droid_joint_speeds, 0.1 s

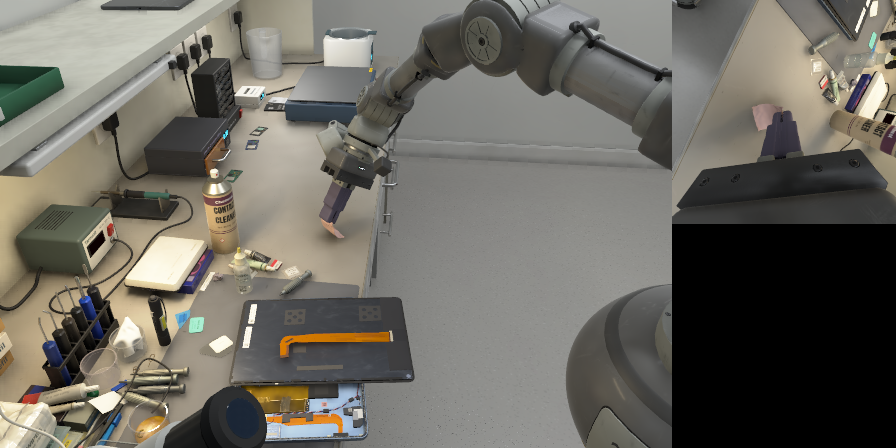R joints 88 70 -10 62 49 61 -30, 119 -632 801, 53 0 -85, 85 -2 53, 2. Torso joints 106. Camera 610 59 1348, -49 -67 -56, -80 60 -1

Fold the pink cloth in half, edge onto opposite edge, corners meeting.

[0.31, 0.25, 0.26, -0.23, 0.18, 0.28, -0.28, 1.00, 0.000]
